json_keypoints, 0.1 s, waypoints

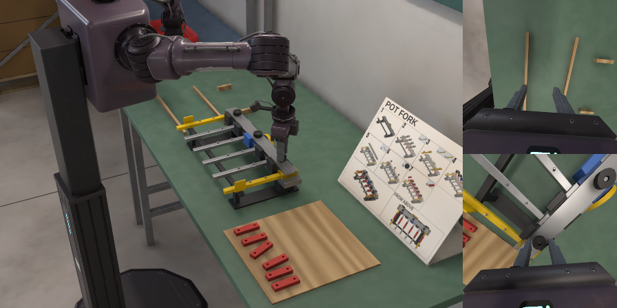R 445 -264 118, 0 0 -100, 74 68 0, 35. L 395 369 149, 0 0 -100, 100 -9 0, 54. Base. Camera -396 -1476 1084, 40 73 -55, 87 -50 -3
{"right": {"points": [445.5, -263.8, 238.2, 425.1, -282.5, 118.2, 465.6, -245.2, 118.1]}, "left": {"points": [395.6, 368.5, 268.9, 432.0, 365.7, 148.8, 358.6, 372.4, 149.0]}, "base": [0.0, 0.0, 0.000]}

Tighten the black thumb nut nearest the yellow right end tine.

{"right": {"points": [445.0, -263.8, 238.2, 424.7, -282.7, 118.3, 465.1, -245.3, 118.2]}, "left": {"points": [395.9, 368.3, 268.9, 432.2, 365.2, 148.8, 358.9, 372.5, 149.0]}, "base": [-0.1, -0.6, 0.000]}
